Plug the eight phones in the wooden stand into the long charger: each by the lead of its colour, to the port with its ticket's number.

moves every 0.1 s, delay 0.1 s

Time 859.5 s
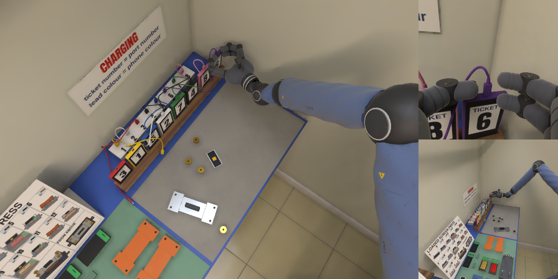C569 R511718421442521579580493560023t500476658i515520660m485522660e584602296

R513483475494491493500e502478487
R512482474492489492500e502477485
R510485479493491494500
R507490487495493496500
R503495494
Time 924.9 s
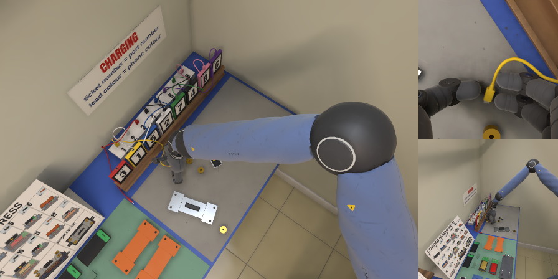C569 R465764321480598495474499597018t500479659i515520660m485519660e556600287

Rt500505500i500495500m500495500
hold
Ri500495500m500495500
Rt500504500i500495500m500495500
Ri500495500m500495500
Rt500499500i500495500m500501500
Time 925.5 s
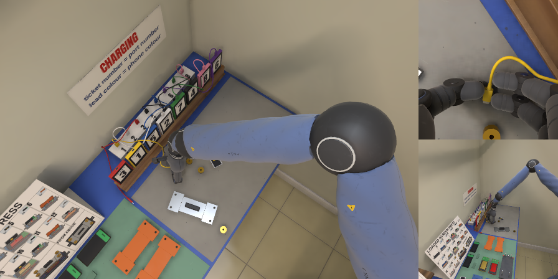C569 R465764321480598495474499597007t500484659i515513660m485514660e556600287

Rt500498499i500494499
Ri500494499m500501499
Ri500494500
Ri500495500
Rt500502499i500499499
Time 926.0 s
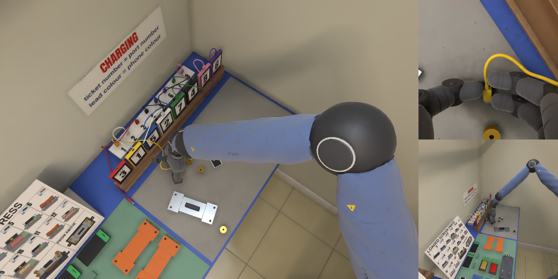C569 R465764321480598495474499597006t500482659i515507661m485515660e556600287

Rt500504498i500499498m500498499
Rt500505498i500499498m500497499
Rt500503499
hold
hold
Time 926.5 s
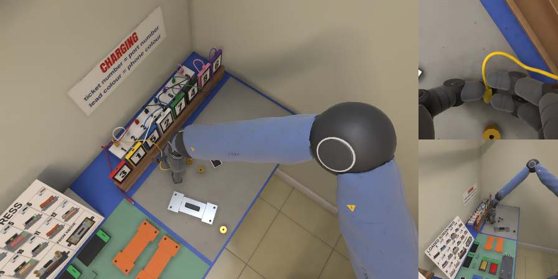C569 R465764321480598495474499597004t500484658i515506660m485515660e556600287

Rt500503499
hold
hold
hold
hold
hold
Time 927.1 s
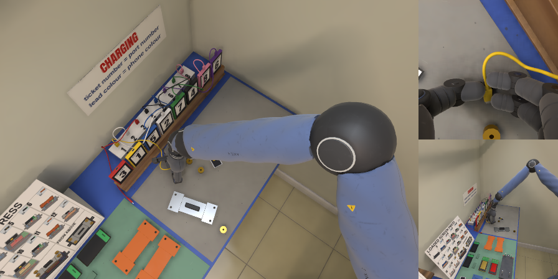C569 R465764321480598495474499597004t500485658i515507660m485515660e556600287

Ri500497498
Rt500503499
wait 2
Rm500496499
Rt500505498i500496498m500495498
Rt500507497i500494497m500493497
Rt500508496
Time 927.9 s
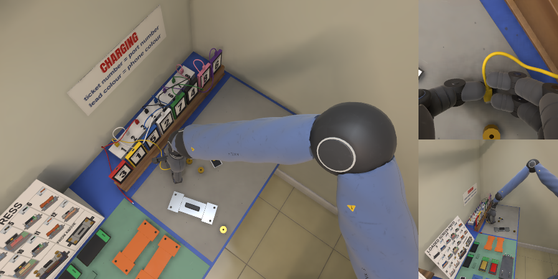C569 R465764321480598495474499597002t500486657i515506660m485515660e556600287

Ri500493496m500492496
Rt500507497
R501497499
R501494499
R501491499
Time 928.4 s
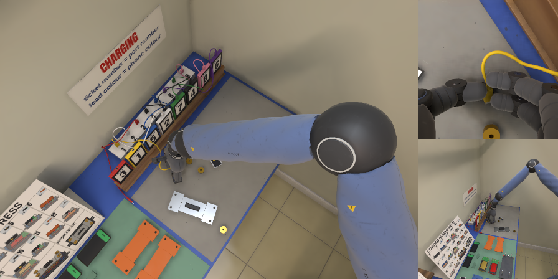C569 R465763321480598495474499597001t500487657i515506660m485514660e556599286

R501488499
R502486499
R502485500
R501490500
hold
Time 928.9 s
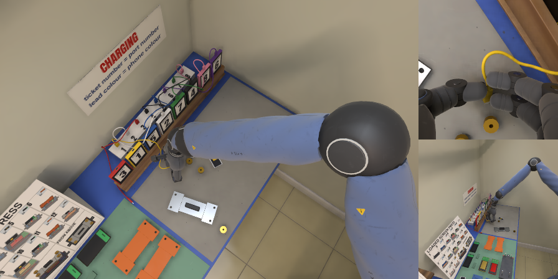C569 R465757321480598495474499597000t500487657i515506660m485513660e558595284

hold
hold
hold
hold
hold
hold
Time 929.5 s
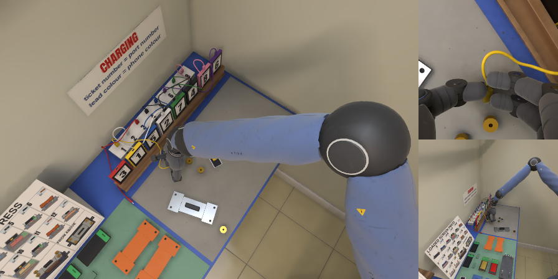C569 R465757321480598495474499597001t500487657i515507661m485513660e558596285

hold
hold
hold
R502492495500507500500
R502484489501516500500
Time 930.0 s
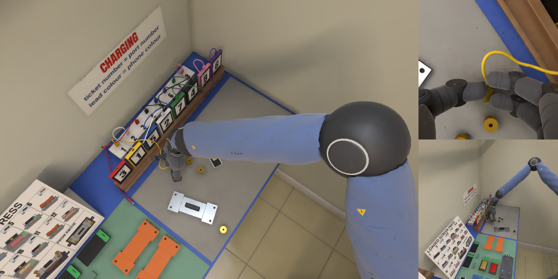C569 R465757321480598495476500597001t500487657i515507661m485513660e559595284

R502473482503526501500
R501465477505535502500
R499459477509536504500e504473480
R497457479513534505500e496473475
R494457482517531508500e497483484
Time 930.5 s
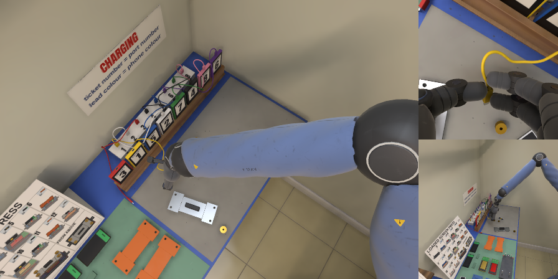C569 R465741312478596517530490595000t500487657i515507661m485513660e564581275

R492459487519528510500e495495494
R487461495520524513500e490509504
R482464503521521515500i500492495e477513501
R477467508523518517500e465514497
R473469510523516518500e457522499
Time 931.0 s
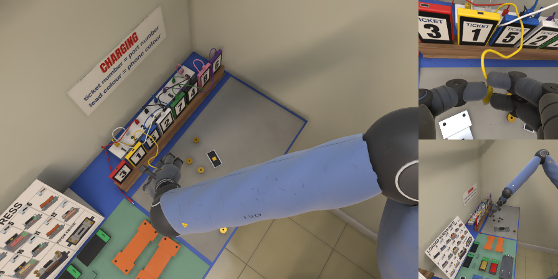C569 R458720310475577559573475564000t500487657i515507661m485513660e558581273

R471478515521513517500e452524496
R471487521519510516500e452531499
R470497526517507514500m500493497e453535500
R471507529514505511500e454534497
R476511524510502508500
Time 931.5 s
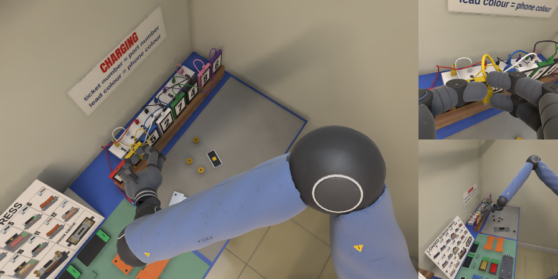C569 R441712322471545585590482540000t500487657i515507661m485513660e536595272

R482511517506500505500
R489509511504499503500
R494506507
R497503503501499501500
hold
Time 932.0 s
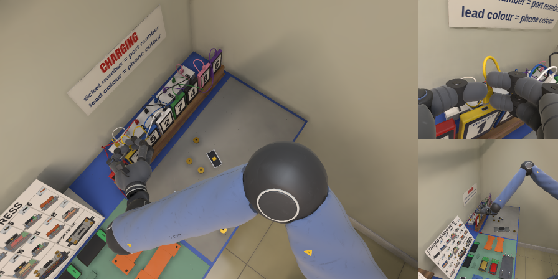C569 R433716329469536588591485538000t500487657i515507661m485513660e528601271

hold
hold
hold
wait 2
R502499499
hold
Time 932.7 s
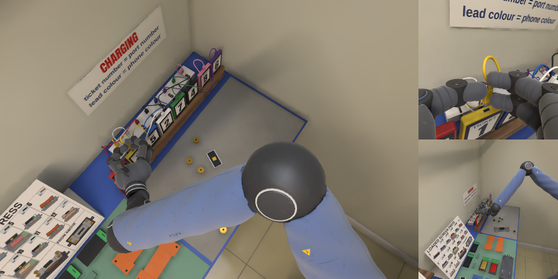C569 R433717329469536588591485538000t500487657i515507661m485513660e529601271

hold
R503499498502501501500
R504500497504502502500
R504501496506503503500
R503502496506502503500
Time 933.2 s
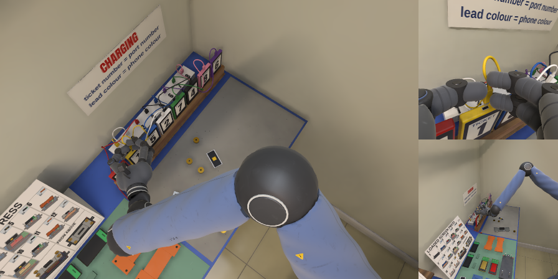C569 R434718329470531590592485535000t500487657i515507661m485513660e523603268

hold
R502499499501501501500
hold
hold
hold
hold
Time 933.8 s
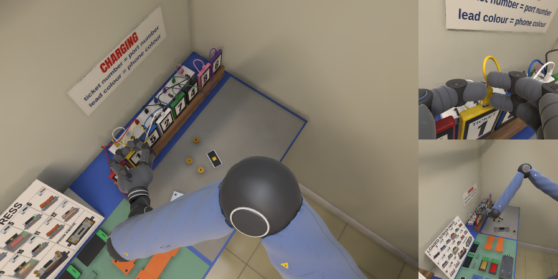C569 R434718328471527592593486534000t500487657i515507661m485513660e520604266

R501499499
R501500499
R501501500
R501501500
R501501500
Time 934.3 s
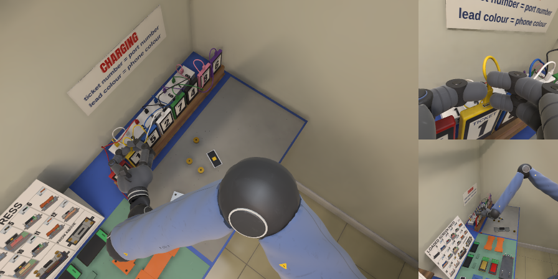C569 R434719328471527592593486534000t500487657i515507662m485513660e520605266

R501501501
hold
R502501500
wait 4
R502500499
R502501499499500498500
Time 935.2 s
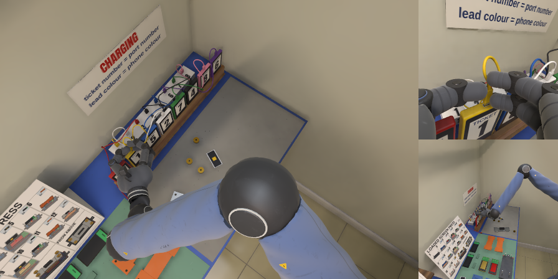C569 R434719328471527592593486534000t500487657i515507662m485513660e520605266

R501501500498500497500
R501502500497500497500
R501503500497500497500
R501503500498500497500
R501503501499500497500
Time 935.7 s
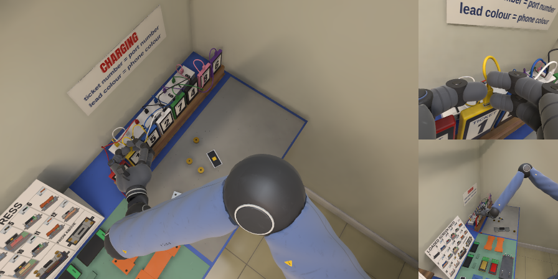C569 R434719329473533591592483534000t500487657i515507661m485513660e522604267

R501503500
hold
hold
R502501500501499503500
R503500499503499505500
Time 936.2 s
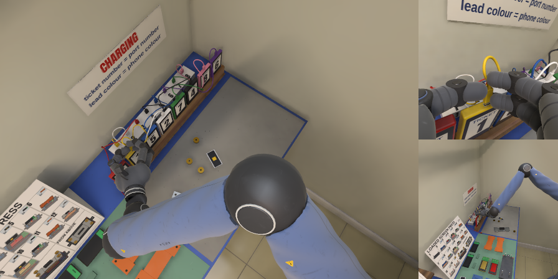C569 R433720329473533590592481534000t500487657i515507661m485513660e522604267

R504499498505500508500
R504499497506500509500
R503500497505500507500
hold
R502501499
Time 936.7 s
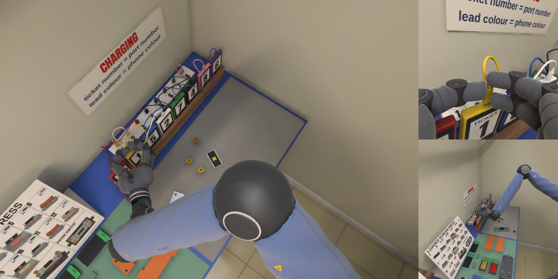C569 R434719328469523592594489534000t500487657i515507661m485513660e517606265

R503502500501500501500
hold
hold
R502502499500499500500
R502503499500498500500
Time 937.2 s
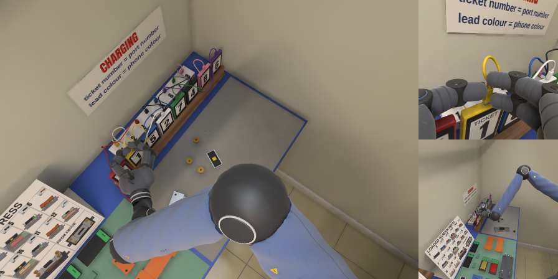C569 R434719328469522593594490534000t500487657i515507661m485513660e516607265

R502503499500501501500e491506495
R502504499501504502500e481508486
R501505498501501502500e483505485
R501504498501497501500e490501490
R503502499501498501500e493503495
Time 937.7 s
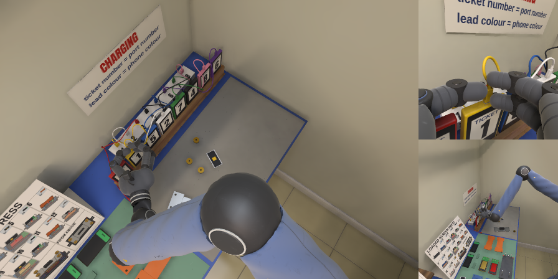C569 R434720328469520593594491533001t500487657i515507661m485513661e512606259

R503502500500501501500
hold
hold
hold
R502503500
R502504499
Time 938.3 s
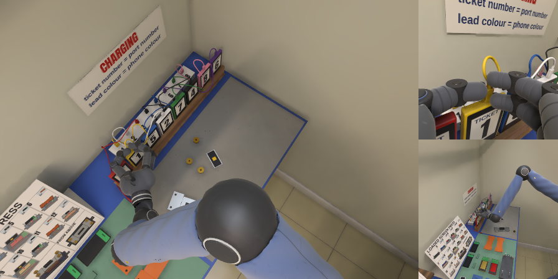C569 R434720328469519593594492533001t500487657i515507661m485513661e511606258

R502505499
R501506500
hold
hold
R503503500
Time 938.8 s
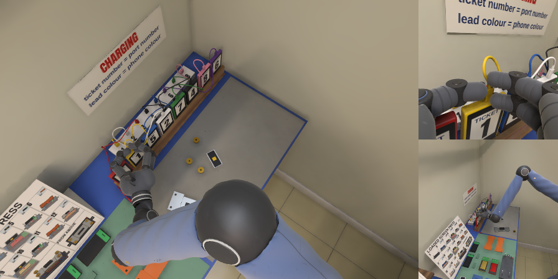C569 R434721328469519593594492533001t500487657i515507661m485513661e510607258

R503501500t500502499i500497496m500496497
R503500500t500494501i500508498m500504498
R503500499t500489503i500514499m500509499
R503498496t500488504i500515500m500510500
R504496492t500492501i500512500m500510502
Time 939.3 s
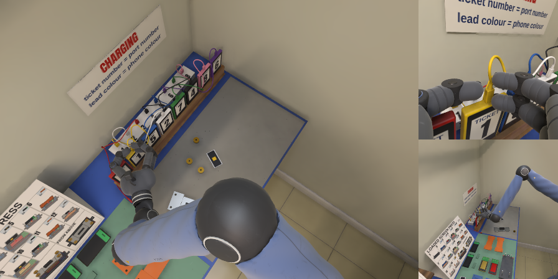C569 R435721327469519593594492533019t500478659i515519660m485519659e511606258

R506492486500500500500t500497500i500505500m500508502
R508487480499499499500t500500499i500501500m500502501
R510483477495497496500i500499500m500499500e515475495
R511481476492495493500e530467503
R509481480492494493500e536472512
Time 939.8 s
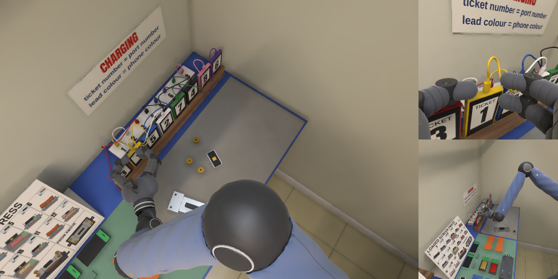C569 R438715317466527590592489538026t500475658i515524660m485524660e518594256

R507487486493495494500
R503493493495497496500
hold
R500499499
hold
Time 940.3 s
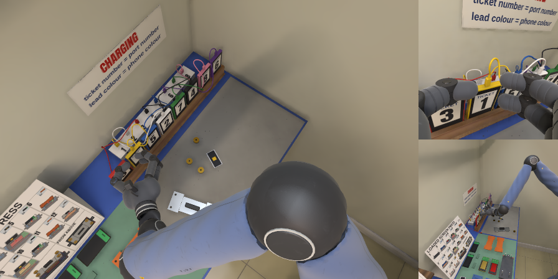C569 R440712314463535586589486544026t500475658i515524660m485524660e528589260

R502498498
R503499495498499499500t500501499i500499499m500498499e506506511
R502502491495498496500t500501500i500499500m500498500e517509523
R502506484490497493500m500499500e529514536
R502510477485495490500t500503499i500498500m500498499
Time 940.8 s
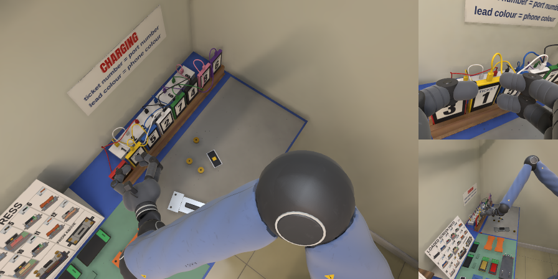C569 R440714310464544582587485547024t500476658i515523660m485522660e535591268

R503513471481492488500t500500501i500499500m500500501
R502515466479490487500m500500501
R500521466477489486500t500499501m500501501
R496527470477488486500
R490535477477489487500
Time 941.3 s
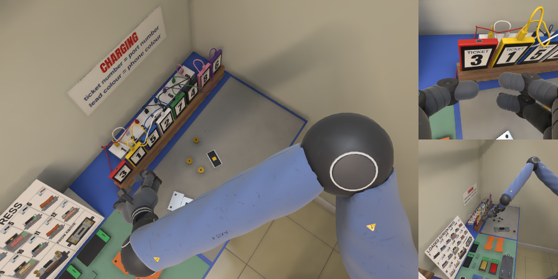C569 R440726293467578553573486567023t500477659i515522659m485522661e551596282

R486541482477490487500
R484543487479491488500e485532512
R485540490482492490500e479527505
R490530493486494493500
R495519496491496496500
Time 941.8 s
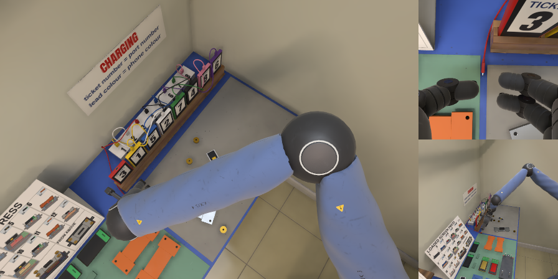C569 R432748286479596519561497579023t500477659i515522659m485522661e544610287

R498507498495498498500
hold
R501499499
hold
hold
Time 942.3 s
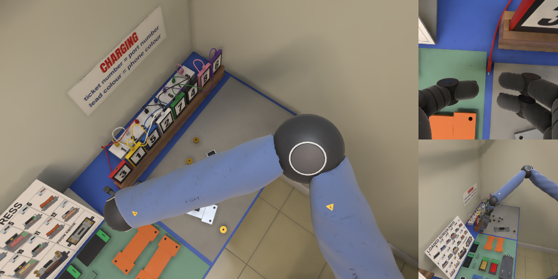C569 R431750285481597515559500580023t500477659i515522659m485522661e543612288

hold
R500502501499500500500t500501499m500499499
R497508503499500499500t500503499i500499500m500497499
R495515506498501497500t500501499i500500501m500499499
R493519507497501496500t500502499i500499500m500498499
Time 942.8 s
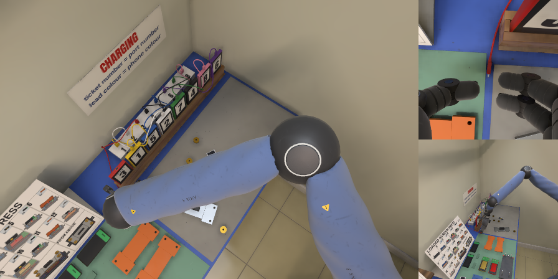C569 R430754287483598513560500580020t500478658i515521660m485521660e540614287

R493519506497501497500t500503499i500497499m500497499
R495517505498501498500t500503499
R497512503t500500501i500498501m500499501
R498509502500500500500i500500501m500500501
R499506501t500498501i500501501m500501501
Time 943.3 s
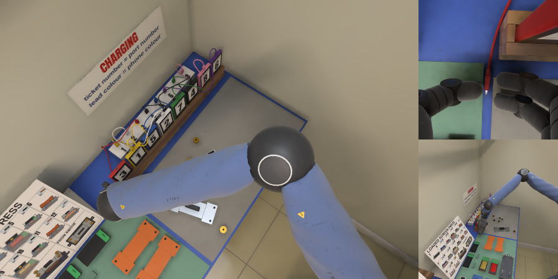C569 R427763289487599510561500579016t500480658i515519660m485519660e532619285

R500504501500500500500t500499500i500499500
R500500500i500499500
hold
R501498499
hold
Rt500504500i500496500m500496500
R501499499t500505500i500495500m500495500
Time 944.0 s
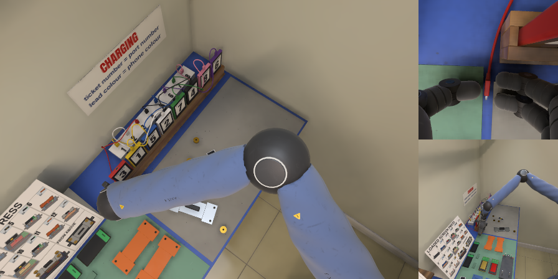C569 R426765290487599510561500579016t500480658i515518660m485518660e532620285

R501500499i500495500m500495500
Rt500504500i500495500m500495500
Ri500495500m500496501
Rt500503501i500495500m500496501
Rt500504500i500495500m500496501
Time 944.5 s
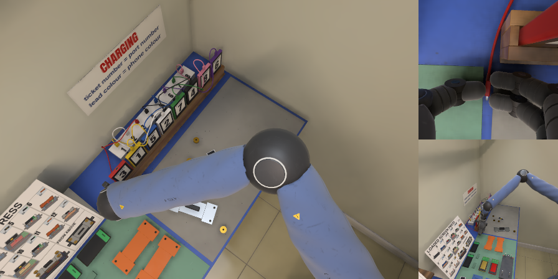C569 R426765290487599510561500579003t500486659i515510660m485511660e531620284

Rt500499500i500500499m500499501
Rt500501498i500498498m500499499
Rt500503497i500497497m500498498
Ri500497499
hold
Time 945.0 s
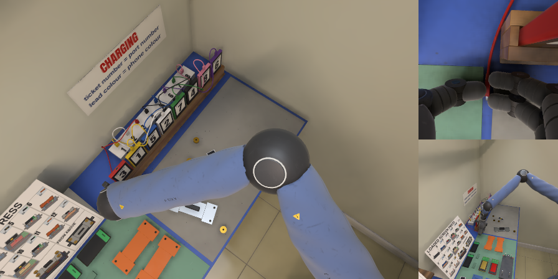C569 R426765290487599510561500579001t500486658i515510660m485510659e531620284

Rt500503499
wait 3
R501497498
R502496498
R504494497t500502499
R506492496i500498499m500499500
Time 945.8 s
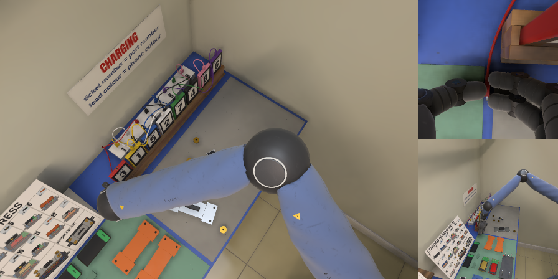C569 R427765289487599510561500579001t500486658i515510660m485510659e532619285

R505494496
R503497498
Rm500498499
hold
hold
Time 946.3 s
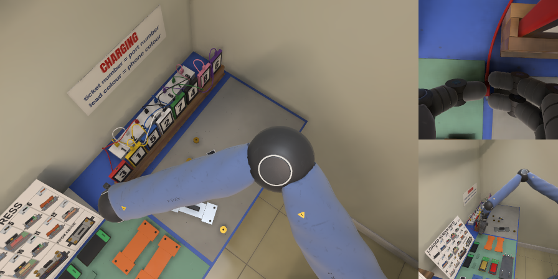C569 R428763288487599510561500579001t500486658i515509660m485511660e533619285

R505496498502498498500
R509494497505495495500
R515492495509492491500
R520492495512489488500
R522494497512487487500
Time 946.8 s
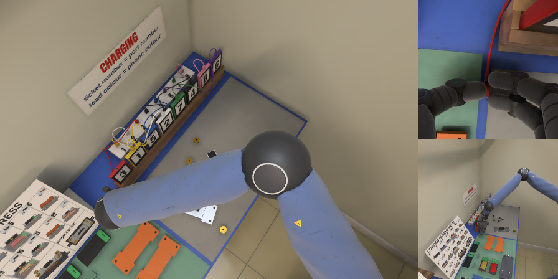C569 R433762287495598518553487584001t500486658i515509660m485511660e526611276

R523496501510486487500t500503499i500498499m500497499
R522499503507486489500t500502499m500498499
R518501504505488491500e487499487
R514503504502492494500
R510504503500495497500
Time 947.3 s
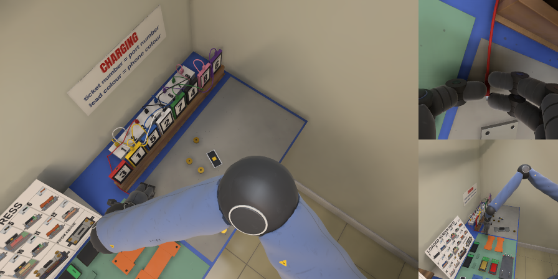C569 R443762289508594532527467590001t500486658i515509660m485510660e519606267

R506503501499497499500
R503501500499499500500
R501500499
hold
hold
